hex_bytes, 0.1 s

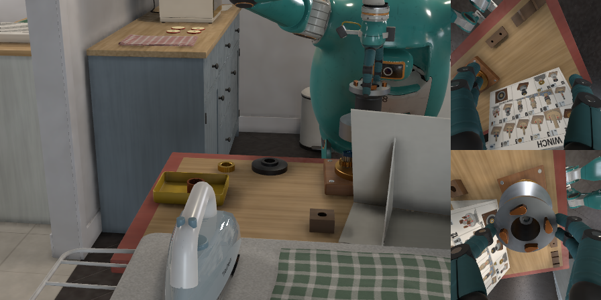R 328 363 1384, 0 100 0, 32 0 95, 83, tips 0 -52 145, 12 48 147, -12 49 147. L 629 306 1324, 0 100 0, 70 0 -72, 126, tips 0 75 145, 12 -74 147, -12 -74 147. Camera 610, 0 35 94, 100 0 0

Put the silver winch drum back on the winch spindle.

7FC804816800800800747800800800800800800800800800800800800800800800000800800800800800800800800800
